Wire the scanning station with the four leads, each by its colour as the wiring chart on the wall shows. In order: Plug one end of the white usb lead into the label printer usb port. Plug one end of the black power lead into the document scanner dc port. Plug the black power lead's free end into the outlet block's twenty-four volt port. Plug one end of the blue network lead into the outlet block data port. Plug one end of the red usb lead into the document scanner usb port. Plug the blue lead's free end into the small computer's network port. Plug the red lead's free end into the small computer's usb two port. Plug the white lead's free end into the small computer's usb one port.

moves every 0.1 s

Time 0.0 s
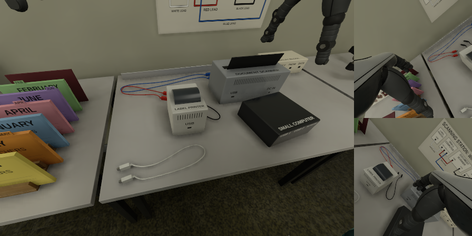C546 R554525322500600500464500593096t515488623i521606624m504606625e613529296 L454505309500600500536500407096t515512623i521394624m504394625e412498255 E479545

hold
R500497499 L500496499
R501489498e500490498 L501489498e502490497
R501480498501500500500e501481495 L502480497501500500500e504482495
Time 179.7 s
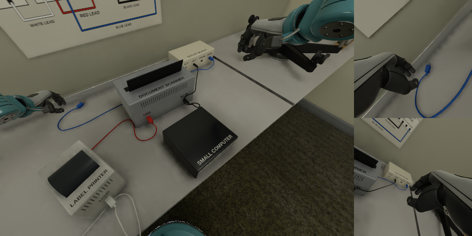C552 R551556348496597525483474595023t518551620i521589625m504589627e619522272 L385608341503598520533517407022t517449620i521412625m505411625e367548242 E500552

L506498510505482501500
L506498510505482501500
L507498511505482501500
L507499511504482501500
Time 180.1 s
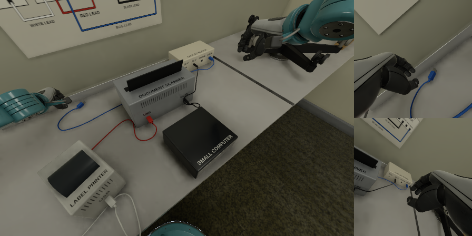C552 R551556348496597525483474595023t518551620i521589625m504589627e619522272 L388607346496596527556524421022t517449620i521412625m505411625e370555249 E500552

L507499512504481501500
L508500513505481502500e517517527
L509500515505482502500
L509500516504483502500
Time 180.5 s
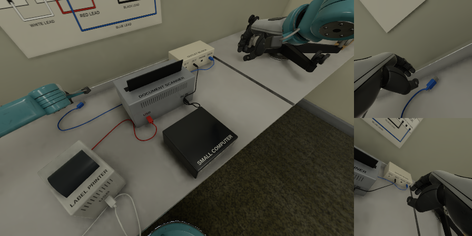C552 R551556348496597525483474595023t518551620i521589625m504589627e619522272 L391607352486594531574530441022t517449620i521412625m505412625e377562260 E500552

L510502517503485502500
L511503517502489502500
L507502511501494502500
hold
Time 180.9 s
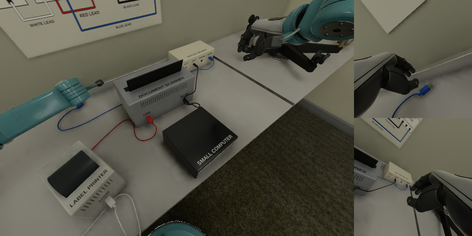C552 R551556348496597525483474595023t518551620i521589625m504589627e619522272 L394607358478593531583534455022t517449620i521412625m505412625e386567270 E500552

hold
hold
hold
hold
L500512501500496500500
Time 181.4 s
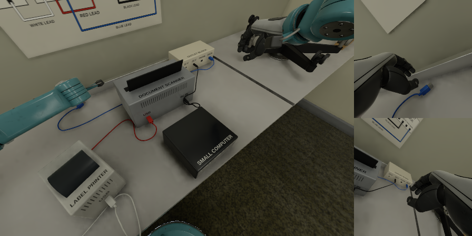C552 R551556348496597525483474595023t518551620i521589625m504589627e619522272 L394608358478593531583534456022t517449620i521412625m505411625e386567270 E500552

L499524501500492500500
L499528501500492500500
L499525501500494500500
L499520500
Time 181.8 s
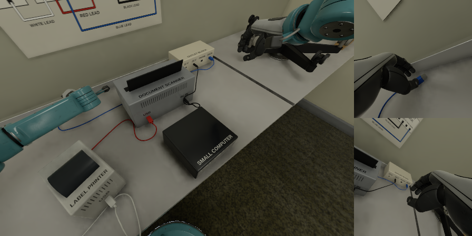C552 R551556348496597525483474595023t518551620i521589625m504589627e619522272 L393619358475593528587534464022t517449620i521412625m505412625e391573272 E500552

L500514500500499500500
L500507500
hold
Lt500500501
Lt501500500
Lt501500501i500507500m500507500
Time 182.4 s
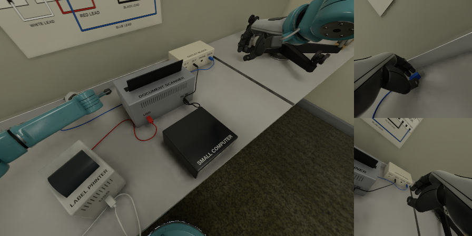C552 R551556348496597525483474595023t518551620i521589625m504589627e619522272 L393621358475593528587534465022t517448620i521412625m505412625e393574272 E500552

Lt502501501i500512501m499510502
Li502511501m499511501
Lt503494496i502516498m500515496
Lt502491494i501516498m500515496
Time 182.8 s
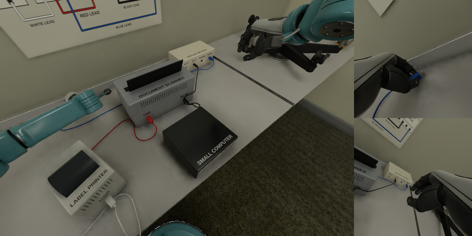C552 R551556348496597525483474595023t518551620i521589625m504589627e619522272 L393622358475593528587534465009t519448620i523424626m504424626e393574272 E500552

Lt501490493i500516497m500515495
Lt499486491i500515496m500514494
Lt498481488i500515496m501514494
Lt497476485
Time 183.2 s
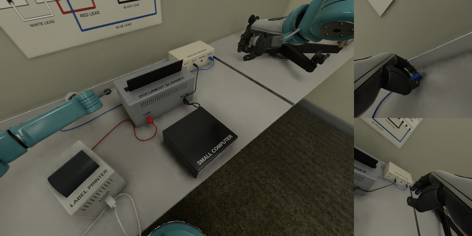C552 R551556348496597525483474595023t518551620i521589625m504589627e619522272 L393622358475593528587534465006t520450619i524428625m503430623e393574272 E500552

Lt495476485m501513495
Lt494475484
hold
hold
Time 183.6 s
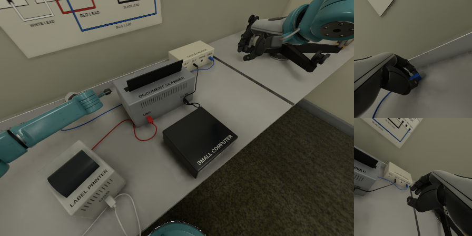C552 R551556348496597525483474595023t518551620i521589625m504589627e619522272 L393622358475593528587534465005t516448619i525428625m503427624e393574272 E500552

hold
hold
hold
hold
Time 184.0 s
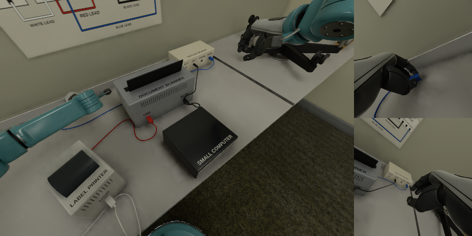C552 R551556348496597525483474595023t518551620i521589625m504589627e619522272 L393622358475593528587534465005t514447618i525428625m503425624e393574272 E500552

hold
hold
hold
hold
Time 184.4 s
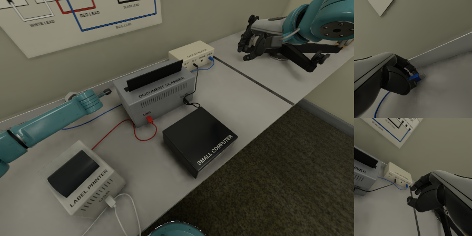C552 R551556348496597525483474595023t518551620i521589625m504589627e619522272 L393622358475593528587534465005t513447618i525429625m503425624e393574272 E500552

hold
hold
hold
hold
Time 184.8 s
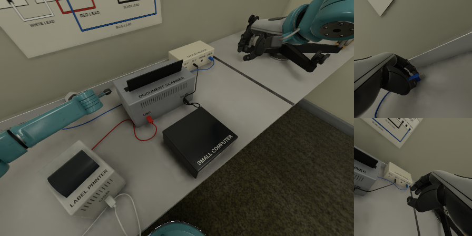C552 R551556348496597525483474595023t518551620i521589625m504589627e619522272 L393622358475593528587534465005t513447618i525429625m503425625e393574272 E500552

hold
Lt507479486
Lt509479487m501513496
Lt510479487
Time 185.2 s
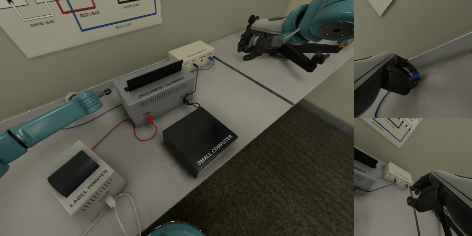C552 R551556348496597525483474595023t518551620i521589625m504589627e619522272 L393622358475593528587534465005t515447618i526428625m503425625e393574272 E500552

Lt510494497i500501499m500501499
Lt510506503i501486500m500488500
Lt509509505i501484500m500487501
Lt503511506i500484500m500485502
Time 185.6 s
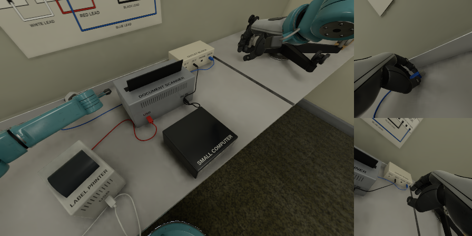C552 R551556348496597525483474595023t518551620i521589625m504589627e619522272 L393622358475593528587534465017t525449620i527417625m503417625e393574272 E500552

Lt494507504i500490499m500489500
Lt485505501i500499499m500497499
Lt481503499i500504500m500502499
Lt480502496
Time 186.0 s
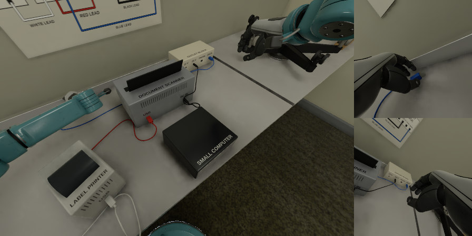C552 R551556348496597525483474595023t518551620i521589625m504589627e619522272 L393621359475593528587534465026t516451621i527410625m503410625e392574272 E500552

Lt484503497i500503501
Lt494503498
Lt508499499
Lt513494498
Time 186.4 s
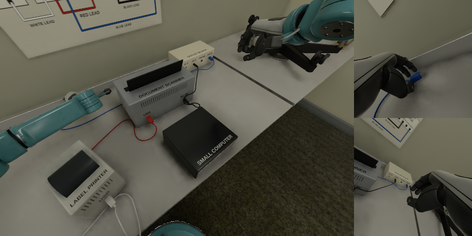C552 R551556348496597525483474595023t518551620i521589625m504589627e619522272 L393621358475593528587534465023t505450617i527412626m503412625e393574272 E500552

Lt515489497
Lt513492499i495500500m501500501
Lt505502504i494499500
Lt499507505
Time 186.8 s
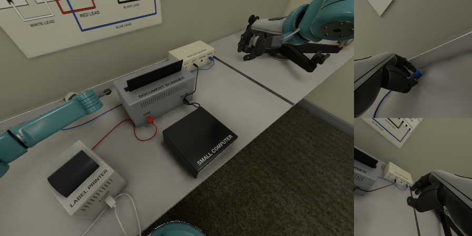C552 R551556348496597525483474595023t518551620i521589625m504589627e619522272 L393622358475593528587534465015t522442616i523412626m503412625e393574272 E500552

Lm501500500
hold
Lt498502501
Lt497503501
Lt497503500
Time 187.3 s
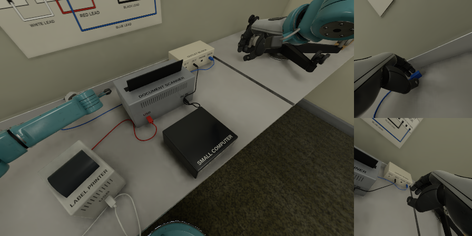C552 R551556348496597525483474595023t518551620i521589625m504589627e619522272 L393621359475593528587534465022t518448620i521412626m504412626e393574272 E500552

Lt497502499
Lt498502499
Lt500500498
Lt502497498
Lt503497500
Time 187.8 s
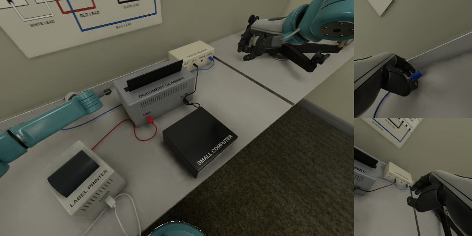C552 R551556348496597525483474595023t518551620i521589625m504589627e619522272 L393622358475593528587534465022t516449618i521412626m504412626e393574272 E500552

Lt503493498i500504500m500504500
Li500514500m500512500
Li503507502m499508502
Li502516499m499515497
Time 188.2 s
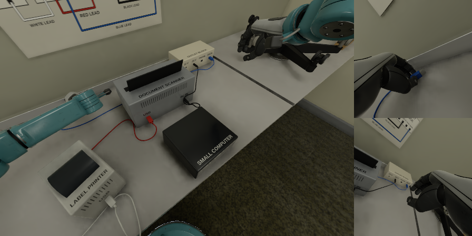C552 R551556348496597525483474595023t518551620i521589625m504589627e619522272 L393622358475593528587534465008t519443616i522420626m504420626e393574272 E500552

Lt500498500i502516498m500515496
Lt500497500i502515498m500515496
Lt500493498m501515495
Lt500489495m501514495
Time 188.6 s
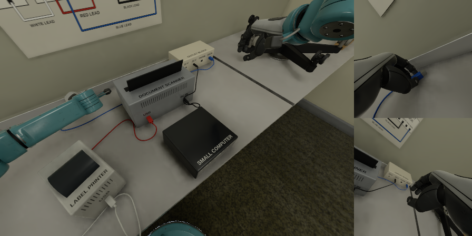C552 R551556348496597525483474595023t518551620i521589625m504589627e619522272 L393621359475593528587534465005t520446619i525425626m504428625e392574272 E500552

Lt499485491
Lt498484490i499511498
hold
hold
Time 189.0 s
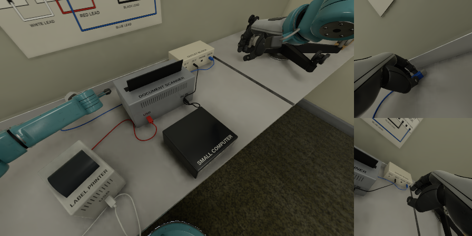C552 R551556348496597525483474595023t518551620i521589625m504589627e619522272 L393621358475593528587534465003t520445618i526424627m504429625e392574272 E500552

hold
L498494499e495494500
L496485497
L493474494500501500500
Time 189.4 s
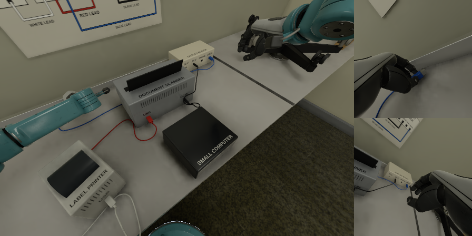C552 R551556348496597525483474595023t518551620i521589625m504589627e619522272 L393618358475593528587534464003t520445618i526424627m504429625e391572272 E500552

L495469492500502500500
L510468500500504500500
L528469512500506500500
L539471520500508500500
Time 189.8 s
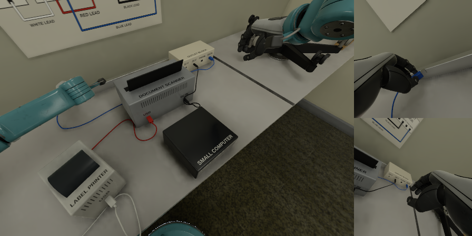C552 R551556348496597525483474595023t518551620i521589625m504589627e619522272 L397605358477593530585534459003t520445618i526424627m504429625e389568273 E500552

L542474521500508500500e519492523
L542477521500509500500
L542478523500510500500
L542480524500510500500
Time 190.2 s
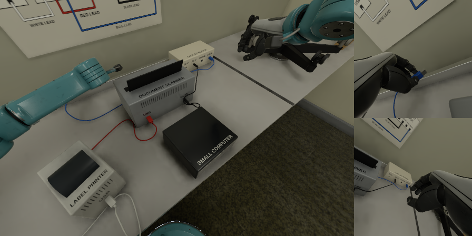C552 R551556348496597525483474595023t518551620i521589625m504589627e619522272 L415595368481593532579534448003t520445618i526424627m504429625e398566282 E500552

L542480524500510500500
L542481524500510500500
L542483526500510500500e529487520
L542485527500509500500
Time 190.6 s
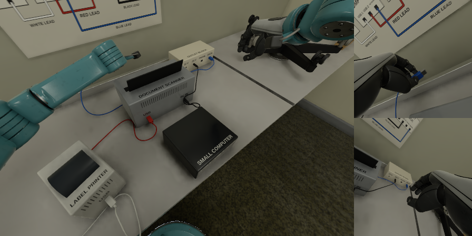C552 R551556348496597525483474595023t518551620i521589625m504589627e619522272 L433587378485593534570534437003t520445618i526424627m504429625e410562291 E500552

L542485526501508500500
L540489525500508500500
L536492524500507500500
L531495522501505500500
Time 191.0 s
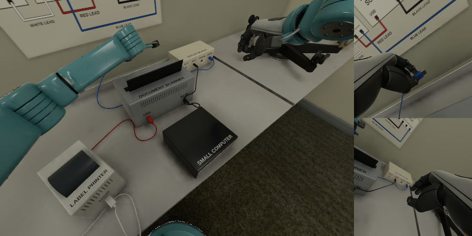C552 R551556348496597525483474595023t518551620i521589625m504589627e619522272 L450582389489593535563534430003t520445618i526424627m504429625e425557298 E500552

L525497518501503500500
L514499510
hold
L500500501
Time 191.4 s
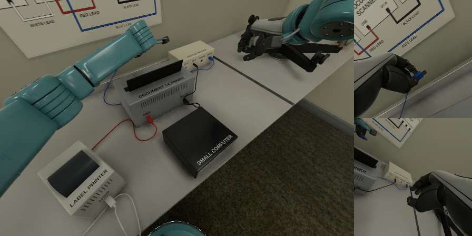C552 R551556348496597525483474595023t518551620i521589625m504589627e619522272 L457582394490593536561534428003t520445618i526424627m504429625e434554300 E500552

L500500500
hold
hold
hold
hold
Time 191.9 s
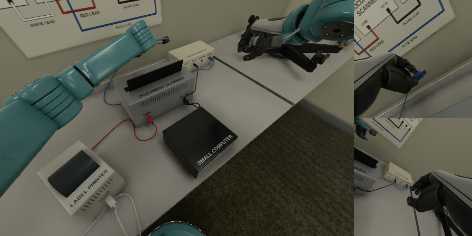C552 R551556348496597525483474595023t518551620i521589625m504589627e619522272 L457582394490593536561534428003t520445618i526424627m504429625e434554300 E500552

B501498500
B505492499
B512481498
B520470496
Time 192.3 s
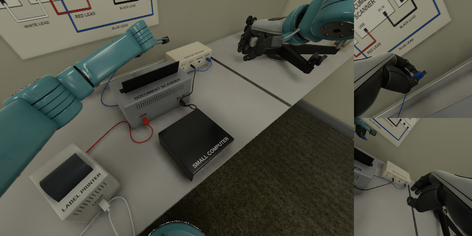C552 R551556348496597526483474595023t518551620i521589625m504589627e618522271 L457582395490593536561534429003t520445618i526424627m504429625e432554299 E500552

B526460495
B530453495
B532450494
B531452494
